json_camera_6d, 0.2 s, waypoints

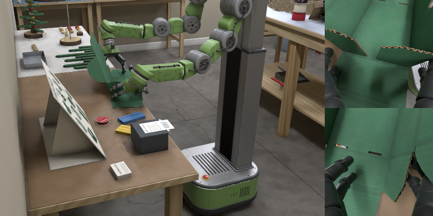R -264 -199 2074, 19 98 -9, -93 15 -33, 90, tips 19 -53 147, 18 53 147, -18 54 146, -18 -53 147. L -161 -81 1839, -29 24 93, 93 -15 33, 126, tips 19 86 139, 18 -86 139, -18 -85 140, -18 86 140. Base. Camera 1574, 1 -91 -42
{"right": {"position": [-0.264, -0.199, 2.074], "rotation": [0.306, -0.146, -0.941, -0.934, 0.148, -0.326], "gripper": 0.090, "thumb": [0.019, -0.053, 0.147], "index": [0.018, 0.053, 0.147], "middle": [-0.018, 0.054, 0.146], "ring": [-0.018, -0.053, 0.147]}, "left": {"position": [-0.161, -0.081, 1.839], "rotation": [-0.216, -0.959, 0.184, 0.933, -0.147, 0.329], "gripper": 0.126, "thumb": [0.019, 0.086, 0.139], "index": [0.018, -0.086, 0.139], "middle": [-0.018, -0.085, 0.140], "ring": [-0.018, 0.086, 0.140]}, "base": [0.000, 0.000, 0.000]}

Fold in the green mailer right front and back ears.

{"right": {"position": [-0.268, -0.205, 2.085], "rotation": [0.308, -0.149, -0.940, -0.933, 0.145, -0.329], "gripper": 0.110, "thumb": [0.019, -0.065, 0.147], "index": [0.018, 0.066, 0.148], "middle": [-0.018, 0.065, 0.147], "ring": [-0.018, -0.065, 0.147]}, "left": {"position": [-0.155, -0.082, 1.840], "rotation": [-0.214, -0.959, 0.185, 0.934, -0.145, 0.328], "gripper": 0.126, "thumb": [0.018, 0.086, 0.139], "index": [0.018, -0.086, 0.140], "middle": [-0.018, -0.086, 0.139], "ring": [-0.018, 0.085, 0.139]}, "base": [0.000, 0.000, 0.001]}
